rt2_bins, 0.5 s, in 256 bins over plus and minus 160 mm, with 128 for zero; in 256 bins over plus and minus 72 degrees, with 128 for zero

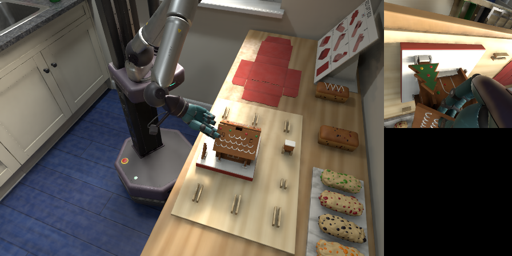R 558 13 982, 91 37 -18, -37 52 -77, 1, tips 15 37 124, 24 53 125, 6 53 125, -10 43 56, -22 42 51. Base. Camera 951 -358 1612, -55 38 -74, 58 81 -1

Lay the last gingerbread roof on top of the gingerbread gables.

0 127 130 125 130 130 127 255 128 128 128 128 128 128 128 128 128 128 128 128 128 128 128 128 128 128
